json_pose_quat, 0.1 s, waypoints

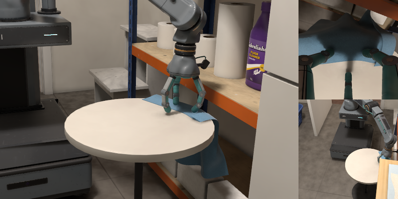R 607 401 482, 2 -6 -100, 97 -23 4, 72, tips 0 -44 146, 37 23 146, -38 23 147. Camera 1645 -152 896, -87 38 -32, 39 92 3
{"arm": {"position": [0.607, 0.401, 0.482], "rotation": [0.031, 0.783, 0.621, -0.010], "gripper": 0.072, "thumb": [0.000, -0.044, 0.146], "index": [0.037, 0.023, 0.146], "middle": [-0.038, 0.023, 0.147]}}

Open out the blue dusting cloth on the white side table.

{"arm": {"position": [0.610, 0.387, 0.478], "rotation": [0.033, 0.786, 0.617, -0.012], "gripper": 0.073, "thumb": [0.000, -0.045, 0.147], "index": [0.038, 0.022, 0.147], "middle": [-0.039, 0.023, 0.147]}}
